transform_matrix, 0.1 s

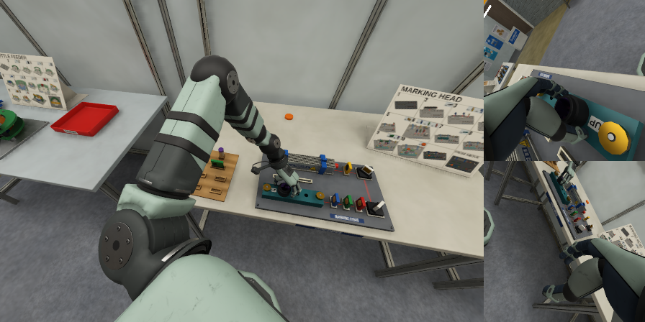R 322 -485 182, 0 0 -100, 57 82 0, 51, tips 12 8 104, 20 71 105, 5 71 105, -8 34 56. L 467 137 65, 0 0 -100, -8 100 0, 61, tips 13 -2 104, 20 -76 105, 5 -76 105, -8 -33 55. Base. Head 40 52. Camera 112 47 654, 47 40 -78, 64 -76 0
right matrix: -0.818 0.575 0.003 0.322 0.575 0.818 0.002 -0.485 -0.001 0.003 -1.000 0.182; gripper: 0.051; thumb: 0.012 0.008 0.104; index: 0.020 0.071 0.105; middle: 0.005 0.071 0.105; ring: -0.008 0.034 0.056
left matrix: -0.997 -0.076 -0.004 0.467 -0.076 0.997 -0.002 0.137 0.004 -0.002 -1.000 0.065; gripper: 0.061; thumb: 0.013 -0.002 0.104; index: 0.020 -0.076 0.105; middle: 0.005 -0.076 0.105; ring: -0.008 -0.033 0.055
base: 0.000 0.000 0.000
head: 0.700 0.901

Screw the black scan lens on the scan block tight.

right matrix: -0.818 0.575 0.001 0.322 0.575 0.818 0.000 -0.485 -0.001 0.001 -1.000 0.183; thumb: 0.012 0.007 0.105
left matrix: -0.845 -0.535 -0.003 0.468 -0.535 0.845 -0.003 0.137 0.004 -0.001 -1.000 0.065; gripper: 0.060; thumb: 0.013 -0.003 0.104
